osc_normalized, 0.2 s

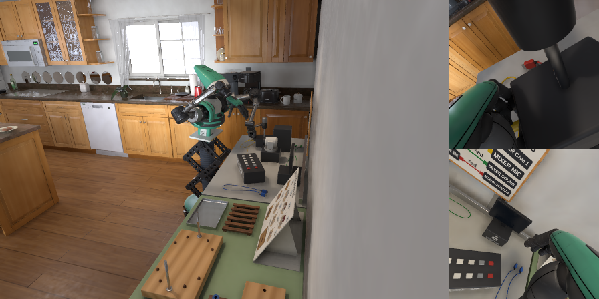R 406 -435 420, 0 0 -100, 100 0 0, 96, tips 15 -12 123, 21 106 124, 4 106 125, -13 107 122, -28 104 102. L 362 145 37, 13 4 -99, 23 -97 0, 0, tips 18 -38 105, 19 -54 108, 7 -45 62, -10 -43 55, -22 -42 51. Base. Camera 950 -2034 899, -34 86 -38, 93 36 -3

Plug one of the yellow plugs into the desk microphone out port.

[0.000, 0.000, 0.000, 0.000, 0.000, 0.000, -1.00, 0.000, 0.000, 0.000, 0.000, 0.000, 0.000, 0.000, 0.000, 0.000, 0.000, 0.000, 0.000, 0.000, 0.000, 0.000, -0.011, -0.002, -0.002, 0.000, 0.000, 0.000, 1.00, 0.000, 0.029, 0.010, -0.004, -0.036, 0.014, 0.000, 0.000, 0.000, 0.000, 0.000, 0.000, 0.000, 0.000, 0.000, 0.000, 0.000, 0.000]
